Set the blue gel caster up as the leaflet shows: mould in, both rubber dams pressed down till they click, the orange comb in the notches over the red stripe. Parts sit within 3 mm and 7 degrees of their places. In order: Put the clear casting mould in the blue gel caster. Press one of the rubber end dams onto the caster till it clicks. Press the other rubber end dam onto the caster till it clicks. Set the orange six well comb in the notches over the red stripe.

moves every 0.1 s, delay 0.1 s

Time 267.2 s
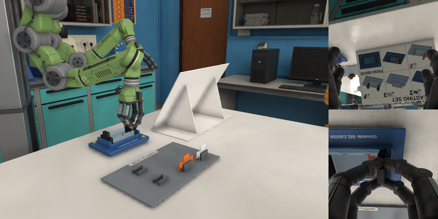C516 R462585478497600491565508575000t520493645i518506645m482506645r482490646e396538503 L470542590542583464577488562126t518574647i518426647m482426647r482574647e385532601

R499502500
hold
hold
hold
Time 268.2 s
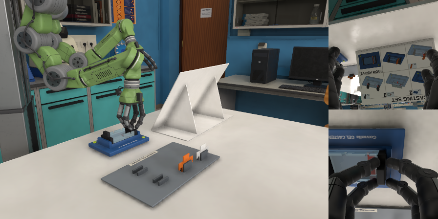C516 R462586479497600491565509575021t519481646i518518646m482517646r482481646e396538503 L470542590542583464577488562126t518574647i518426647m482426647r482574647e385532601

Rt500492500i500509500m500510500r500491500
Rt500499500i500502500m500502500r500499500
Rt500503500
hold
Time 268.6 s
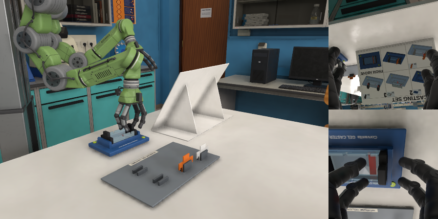C516 R462586478497600491565509575048t519468647i518532646m482532647r482468646e396538503 L469542590542583464577488562126t518574647i518426647m482426647r482574647e385532601

hold
R499499500
hold
R499498500
R499493500
R498486500
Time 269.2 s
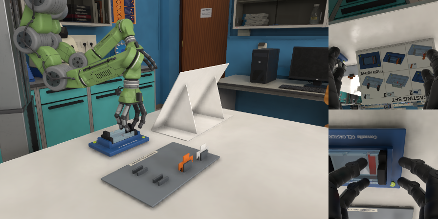C516 R462586479497600491565509575047t519469647i518531646m482531647r482469646e396538503 L469542590542583464577488562126t518574647i518426647m482426647r482574647e385532601

R498482500
R499483500
R499489500
hold
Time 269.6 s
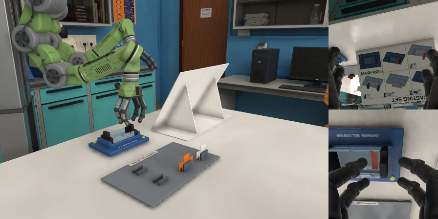C516 R462580478498600491565508575047t519469647i518531646m482531647r482469646e396535503 L469542590542583464577488562126t518574647i518426647m482426647r482574647e385532601

hold
hold
R505499490501500499500
R511498481503500498500e512497495
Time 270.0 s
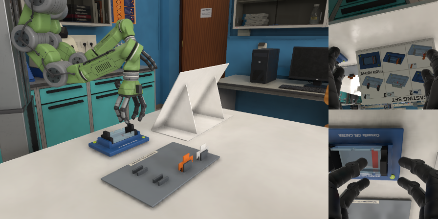C516 R462579478497600491565509575047t519469647i518531646m482531647r482469646e397535503 L469542590542583464577488562126t518574647i518426647m482426647r482574647e385532601

R514497477504500497500
R514496476504500497500
R515496477
R516497479501499498500
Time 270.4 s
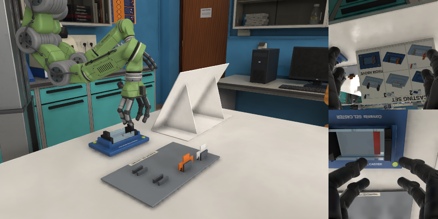C516 R468578470501600496566502575047t519469647i518531646m482531647r482469646e403534500 L469542590542583464577488562126t518574647i518426647m482426647r482574647e385532601

R516498480
R516499479
R515499478
R515498478
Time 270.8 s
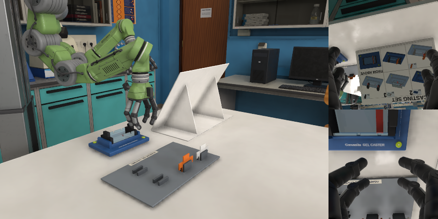C516 R475578460502600498565501576047t519469647i518531646m482531647r482469646e411533495 L469542590542583464577488562126t518574647i518426647m482426647r482574647e385532601

R515498479
R515498480
R515499481
R515499482
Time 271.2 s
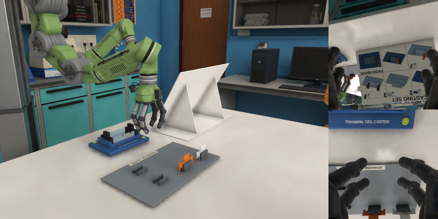C516 R482578451502600498565501576047t519469647i518531646m482531647r482469646e420530490 L470542590542583464577488562126t518574647i518426647m482426647r482574647e385532601

R515499481
R514498480
R514498480
R515498479499499499500
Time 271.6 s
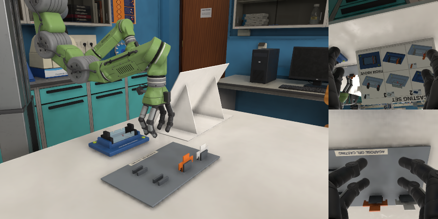C516 R490578441502600498565501576047t519469647i518531646m482531647r482469646e429527483 L470542590542583464577488562126t518574647i518426647m482426647r482574647e385532601

R515498478
R515498478
R515498479
R514498480
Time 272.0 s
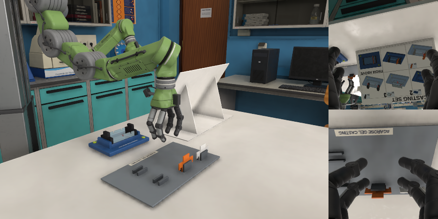C516 R497578432502600497564501577047t519469647i518531646m482531647r482469646e437522476 L470542590542583464577488562126t518574647i518426647m482426647r482574647e385532601

R513500481
R513502481
R515507481
R515511483
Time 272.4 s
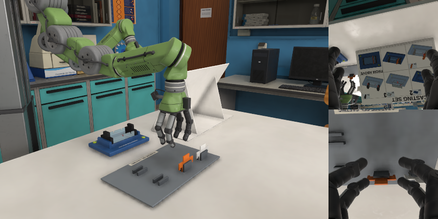C516 R504579423502600497564501577047t519469647i518531646m482531647r482469646e444516470 L469542590542583464577488562126t518574647i518426647m482426647r482574647e385532601

R509516490
R503519496
R499513500
hold
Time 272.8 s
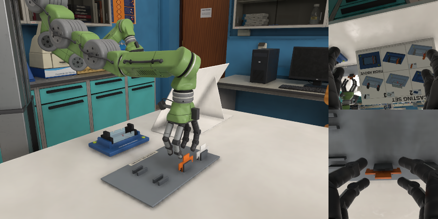C516 R507586419502600497564501577047t519469647i518531646m482531647r482469646e447513467 L470542590542583464577488562126t518574647i518426647m482426647r482574647e385532601

R498499501
hold
Rt500503500i500497500m500497500r500502500
R498501502t500505500i500495500m500495500r500504500
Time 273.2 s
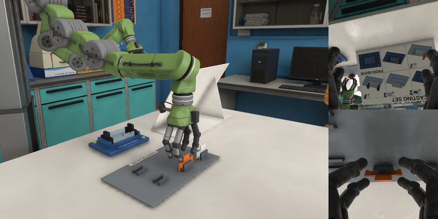C516 R507587419502600497564501577047t519469647i518531646m482531647r482469646e447514467 L469542590542583464577488562126t518574647i518426647m482426647r482574647e385532601

R497502502t500505500m500495500r500504500
R496502502i500496500m500496500r500504500
R496501502t500503499i500496499m500495499r500504499
R497501502t500508498i500488497m500488497r500511497
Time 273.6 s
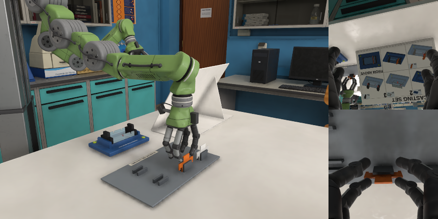C516 R507588419502600497564501577036t519474647i518527646m482526647r482473646e446515468 L470542590542583464577488562126t518574647i518426647m482426647r482574647e385532601

Rt500501500i500499500m500499500r500501500
Rt500498501i500503501m500503501
Rm500505501r500497502
hold
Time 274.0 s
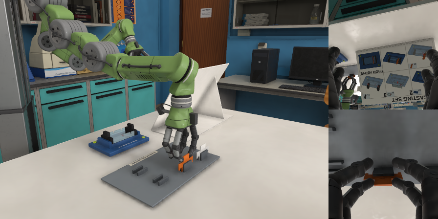C516 R507588419502600497564501577031t519476646i518524646m482524646r482476646e446515468 L469542590542583464577488562126t518574647i518426647m482426647r482574647e385532601

Rm500501500
R498499502
R498498502
hold
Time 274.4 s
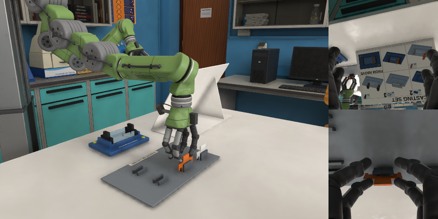C516 R507588419502600497564501577034t519475647i518525646m482525646r482475647e446515468 L470542590542583464577488562126t518574647i518426647m482426647r482574647e385532601

hold
hold
R498499499
hold
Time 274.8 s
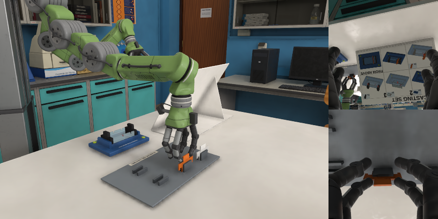C516 R507588420502600497564501577034t519475647i518525646m482525646r482474647e446515468 L470542590542583464577488562126t518574647i518426647m482426647r482574647e385532601

R498499499
hold
Rr500501499
hold
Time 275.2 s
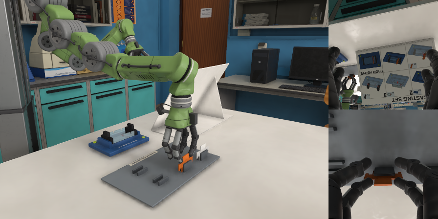C516 R506588419502600497564501577034t519475647i518525646m482525646r482474647e446515468 L469542590542583464577488562126t518574647i518426647m482426647r482574647e385532601

Rt500503500i500498500m500498500r500503500
Rt500505500i500496500m500496500r500504500
Ri500496500m500496500r500504500
Rt500501500i500499500m500499500r500501500
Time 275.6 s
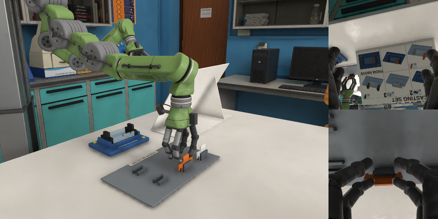C516 R506588419502600497564501577028t519479647i518523646m482523646r482478646e446515468 L470542590542583464577488562126t518574647i518426647m482426647r482574647e385532601

Rt500504498i500495498m500494498r500506498
Rt500507497i500489496m500488496r500512496
Rt500510496i500486495m500484494r500516494
Ri500489497m500485495
